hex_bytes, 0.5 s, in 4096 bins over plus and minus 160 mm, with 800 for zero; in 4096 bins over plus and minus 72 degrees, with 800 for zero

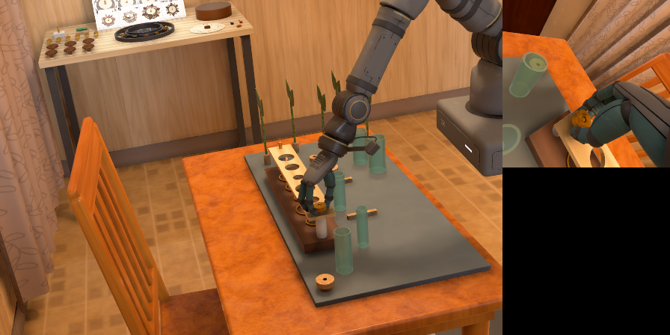R 63 734 1305, 1 100 0, -86 1 -51, 20, tips 12 23 104, 18 56 105, 3 55 105. Base. Camera 845, -5 43 90, 99 11 0

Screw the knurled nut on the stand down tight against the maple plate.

8027FF7F27FE7FCB6FF13800800800800800800800800800800800800
